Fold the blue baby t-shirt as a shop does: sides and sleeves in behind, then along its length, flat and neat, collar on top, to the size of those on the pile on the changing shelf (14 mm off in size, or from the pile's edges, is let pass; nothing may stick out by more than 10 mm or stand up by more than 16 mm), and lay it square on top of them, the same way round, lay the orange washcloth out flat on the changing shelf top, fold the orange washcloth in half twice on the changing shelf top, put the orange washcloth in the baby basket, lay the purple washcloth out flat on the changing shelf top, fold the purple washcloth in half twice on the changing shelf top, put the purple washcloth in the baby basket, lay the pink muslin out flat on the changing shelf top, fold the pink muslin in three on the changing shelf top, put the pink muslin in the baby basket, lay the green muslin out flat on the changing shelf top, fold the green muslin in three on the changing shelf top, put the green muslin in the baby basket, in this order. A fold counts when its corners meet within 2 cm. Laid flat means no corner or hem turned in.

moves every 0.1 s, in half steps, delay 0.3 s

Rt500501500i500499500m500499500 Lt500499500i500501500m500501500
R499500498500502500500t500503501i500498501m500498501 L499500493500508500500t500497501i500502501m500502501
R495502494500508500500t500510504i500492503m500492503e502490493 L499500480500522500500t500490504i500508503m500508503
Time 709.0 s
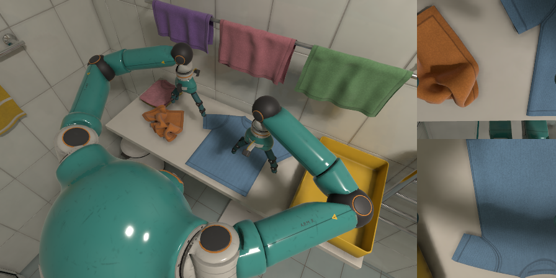C552 R537670360501600501419500558126t500425646i512574647m488574647e580635304 L478670423500600500581500442126t500575645i512426647m488426647e404627427

R495504491500510500500t500504500i500496500m500496500e503484490 L499500473500532500500t500495500i500505500m500505500
R495504491500512500500e503482490 L499502470500536500500t500498499i500503499m500503499
R495504491500512500500t500499498i500500498m500500498e502488493 L499504470500534500500i500500498m500500498
R494504492500510500500t500501499i500498499m500498499e502486493 L499502470500534500500t500499499i500502499m500502499
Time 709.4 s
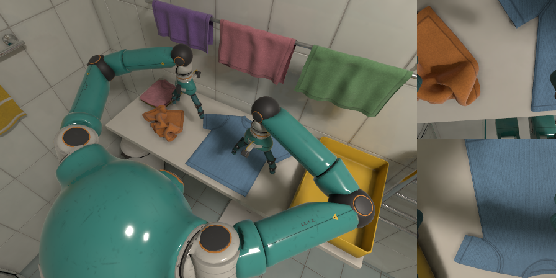C552 R537670359501600501421500561121t500431648i512569648m488569648e580634303 L478670420500600500574500433122t500569648i512430648m488430648e404627427

R494506492498510501500t500503499i500497499m500497499e502488493 L499502473500534500500t500497499i500504499m500504499
R495506491500512500500t500504500i500496500m500496500 L500502472500534500500t500496500i500505500m500505500
R495506491500512500500t500504500i500496500m500496500 L500504472500534500500t500496500i500505500m500505500
R495506491500510500500t500504500i500495500m500495500 L499504473500534500500t500497500i500505500m500505500
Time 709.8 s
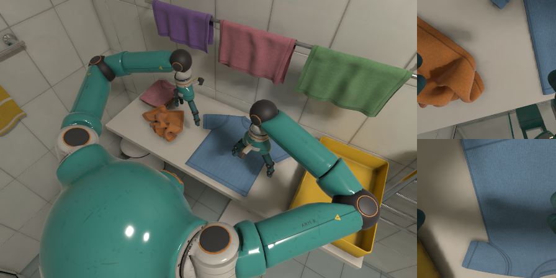C552 R535671357501600500427500568116t500433646i512566647m488566647e581630301 L477670413500600500552500415115t500567646i512435647m488435647e405627427

R494506492500510500500 L499504473498534501500t500497500i500505500m500505500
R494506492500512500500t500503500i500495500m500495500 L502504473498534501500t500497500i500505500m500505500
R495506491498512501500t500507500i500495500m500495500 L502504473500534500500t500495500i500501500m500501500
R497506492498510501500t500503500i500495500m500495500 L502504473500534500500t500494501i500506501m500506501
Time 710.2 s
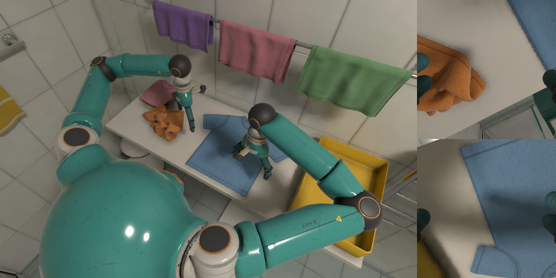C552 R534673355501600501433500574106t500438646i512560647m488560647e581630300 L477671407500600500529500404105t500563646i512441646m488441646e406628427

R497506492500510500500t500508500i500495500m500495500 L502504473500534500500t500498499i500505500m500505500
R495508491500512500500t500502500i500495500m500495500 L501506476500534500500t500497499i500505500m500505500
R495508491500512500500t500508500i500495500m500495500 L501506476500534500500t500492500i500504500m500504500
R495506491500510500500t500502500i500495500m500495500 L503506475500534500500t500496500i500505500m500505500
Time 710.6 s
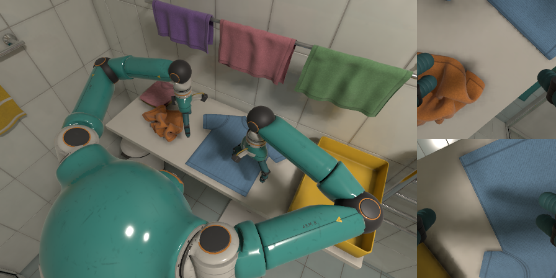C552 R533674354500600500438500579096t500442646i512555647m488555647e581630299 L477672402500600500506500400095t500557646i512445647m488445647e408629427

R497506492500510500500t500507500i500495500m500495500 L503506475500534500500t500495500i500505500m500505500e510494500
R495508494500510500500t500502500i500495500m500495500 L503506475500534500500i500505500m500505500e507480499
R494508492500512500500i500495500m500495500 L503506475500534500500i500505500m500505500e507482499
R495508491500510500500t500501499i500496500m500496500 L503508475500532500500t500497500i500504500m500504500
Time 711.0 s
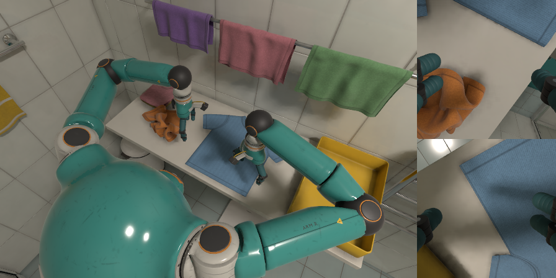C552 R532675352500600500446500584082t500449646i512549647m488549647e582631298 L478673396500600500478500403083t500552646i512452647m488452647e411630427

R497508492500510500500t500503499i500496500m500496500 L503508475498532501500t500496500i500504500m500504500
R495510494500510500500t500504500i500496500m500496500 L503510475498534501500t500496500i500504500m500504500
R494510492500510500500t500504500i500496500m500496500 L503510478500534500500t500496500i500504500m500504500
R495510491500510500500t500504500i500496500m500496500 L503512478499534498500t500496500i500504500m500504500
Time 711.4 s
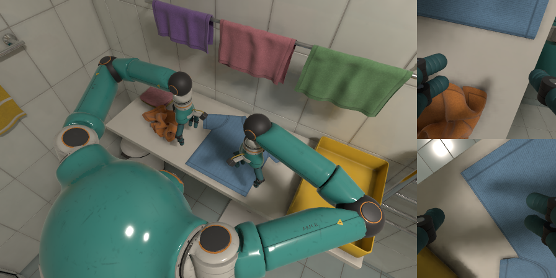C552 R531677350501600500453500588074t500452645i512544647m488544647e582631297 L478675391500600500454500411075t500548645i512457647m488457647e414629427

R497510492500510500500t500505500i500496500m500496500 L504512476499532498500t500495500i500504500m500504500
R497510492500510500500t500505500i500496500m500496500 L504514476500532500500t500495500
R497510492500510500500t500505500i500496500m500496500 L504514476500534500500t500495500i500504500m500504500
R497510492500510500500t500505500 L504514476500534500500t500495500
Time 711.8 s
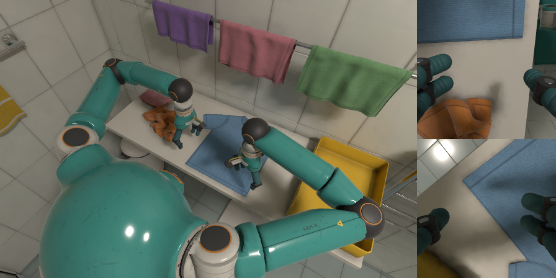C552 R530679348501600500459500591066t500456645i512540647m488540647e582632297 L479677386500600500436500423066t500544645i512461647m488461647e416630427

R495512491500512500500t500505500i500496500m500496500 L504514476500534500500t500495500i500504500m500504500
R495512491500512500500t500503500i500498500m500498500 L505516478500532500500t500497500
R497512492498510501500t500509499i500492499m500492499 L505516478500534500500t500491499i500508499m500508499
R498512494500510500500t500503500i500498500m500498500 L505516478500534500500t500497500i500502500m500502500
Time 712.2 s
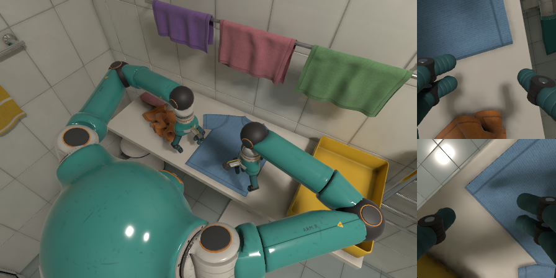C552 R529681347501600500466500594056t500462645i512536647m488536647e582633296 L479680381500600500419500442056t500538645i512464647m488464647e420633427

R497512492500510500500t500509499i500493499m500493499 L505518478500534500500t500491498i500507499m500507499
R497510492500510500500t500500501i500500501m500500501 L505518478500532500500t500500501i500500501m500500501
R496508495500508500500t500508498i500494499m500494499 L505512483500524500500t500492499i500506499m500506499
Rt500498500i500500501m500500501 Lt500502501i500499500m500499500
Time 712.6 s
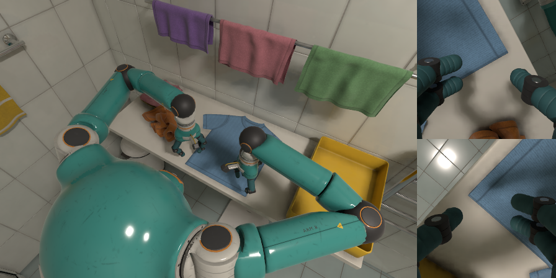C552 R529684345500600500474500596045t500469645i512531646m488531646e583634295 L481683376500600500407500464045t500531645i512469646m488469646e424636426

Li500499500m500499500
R500500500t500496501 L500500500500500500500
Ri500501500m500501500
R502510503 L501510502
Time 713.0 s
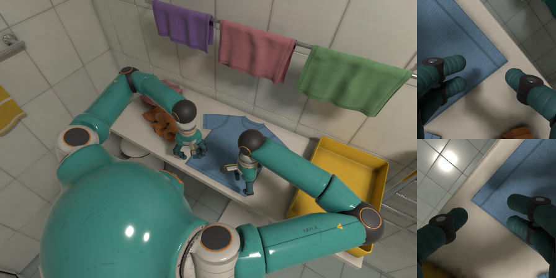C552 R528685344500600500478500598038t500472644i512528647m488528647e583635295 L481685374500600500403500477038t500528645i512472646m488472646e427638425

R505526509 L501526504
R507536512 L501536507
R506536511 L501536507
R505530509 L499530506
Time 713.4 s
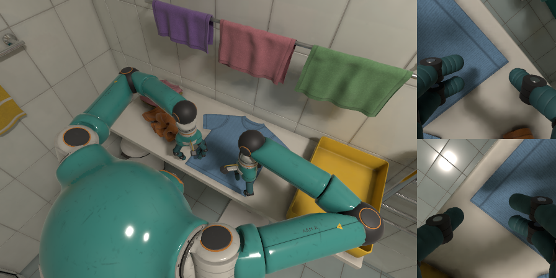C552 R528688345500600500478500598042t500470645i512529647m488529647e583636295 L481688374500600500403500477042t500530646i512471646m488471646e427639425

R502524506 L500524503
R501518504 L500520503
R501516502 L501516502
R500514500 L500512500
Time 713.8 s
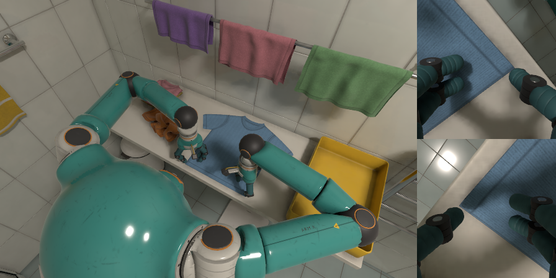C552 R530694347500600500478500597042t500470645i512529647m488529647e582640295 L481694375500600500403500477042t500530646i512471646m488471646e426643425

R500510500 L500510500
R500508500 L500508500
R500506500 L500508500
hold
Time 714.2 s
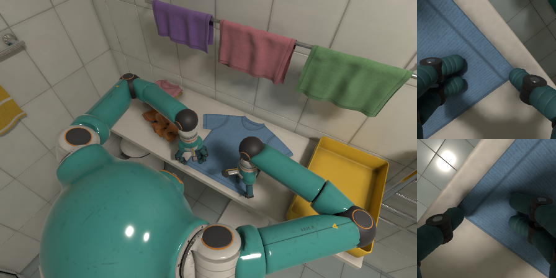C552 R530697347500600500478500597042t500470645i512529647m488529647e582642295 L482697375500600500403500477042t500530646i512471646m488471646e425645425

hold
Rt500503500i500498500m500497500
Rt500508499i500494499m500494499 L500504500t500490498i500506499m500506499
Rt500517495i500486497m500486497 Lt500481494i500513497m500514497
Rt500524491i500480494m500480494 Lt500475491i500519495m500519495
Rt500520492i500482495m500482495 Lt500480492i500518495m500518495
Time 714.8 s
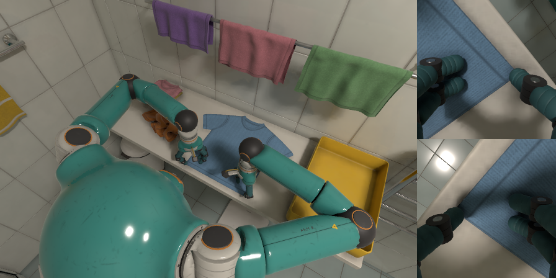C552 R530698348500600501478500597040t500471645i512528646m488528646e582642295 L482698375501600500403501477042t500530645i512471646m488471646e425645425

Rt500511496i500488497 Lt500489497i500513497m500512497
Rt500501502i500496501m500497501 Lt500497501i500506500m500506500
Rt500497504i500499502m500501502 Lt500501503i500502501m500502501
Rt500496503i500500501m500502502 Lt500502503i500501501m500501501
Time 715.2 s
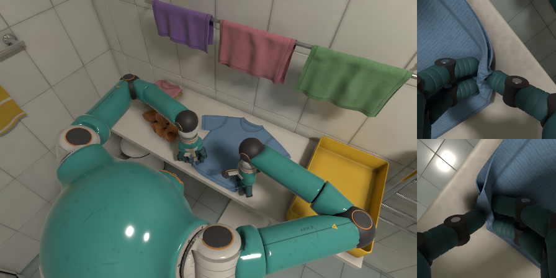C552 R530698347500600500478500597000t500493638i512510642m488510642e582643295 L482698375500600500403500477001t500506638i512488642m488488642e425646425

Rt500497503i500501501m500502502 Lt500503503i500500501m500500501
Rt500498502i500501501 Lt500501502
hold
Rt500502500i500498500m500498500 Lt500498500i500502500m500502500
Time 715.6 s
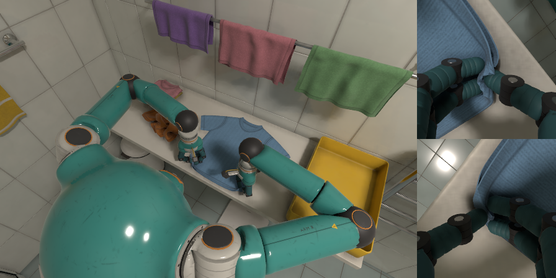C552 R530698347500600500478500597000t500492641i512509644m488509643e582643295 L482698375500600500403500477000t500507641i512490643m488490643e425646425

Rt500507497i500494498m500494498 Lt500494498i500506499m500506499
Rt500511495i500491497m500491497 Lt500491496i500508498m500508498
Rt500515493i500488495m500488495 Lt500486492i500512495m500512495
Rt500514493i500488495m500489496 Lt500485492i500513495m500513495
Rt500513493i500487494m500491496 Lt500484491i500513494m500513494
Rt500513493i500486494m500491496 Lm500513494
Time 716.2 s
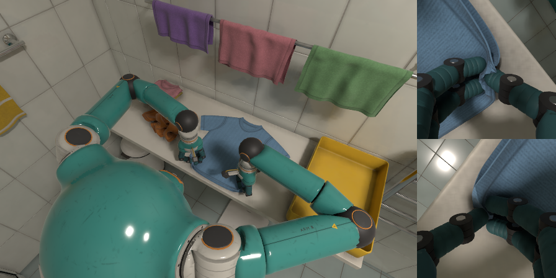C552 R530698347500600500478500597000t500495641i512507644m488504643e582643295 L482698375500600500403500477000t500507642i512492644m488492644e425645425

Li500513494
Rm500491496
Rt500513493i500486494
hold
Rt500514492i500485493m500491495
Rm500490495
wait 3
R500498500 L498500501
R501486502 L498488501
R502474503 L501474502e501476502
R502468503 L504468505
R502468503 L504468505t500484491
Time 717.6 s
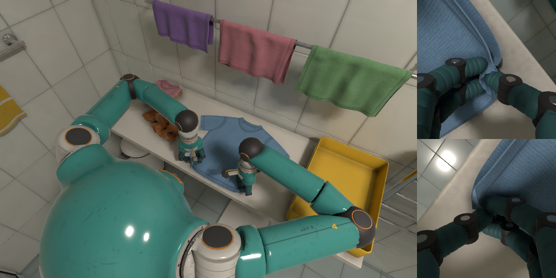C552 R530698347500600500478500597000t500497641i512506645m488501643e582642295 L482698375500600500403500477000t500506642i512493644m488493644e425645425

R502468503 L502468503
R502468503 L502468503
R502468503 L502468503
R501470504 L502470503
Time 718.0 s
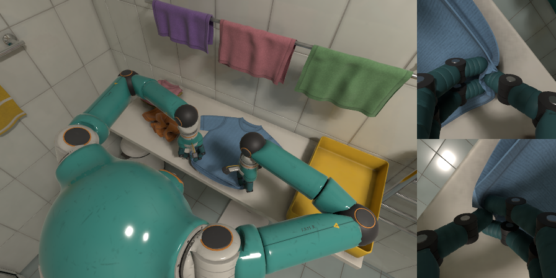C552 R530691348500600500478500597000t500497641i512506645m488501643e582638296 L482691376500600500403500477000t500506642i512493644m488493644e425640425

R502480503 L502482503
L501494502
R500500500
hold
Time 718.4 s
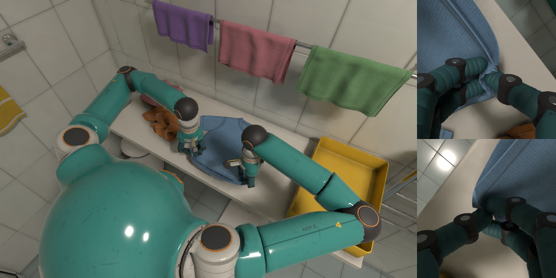C552 R531684349500600500478500597000t500497641i512506645m488501643e582635296 L483684377500600500403500477000t500506642i512493644m488493644e426636425

hold
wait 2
R505482509 L503482508
R508462517 L510462515
R509454518 L514454517
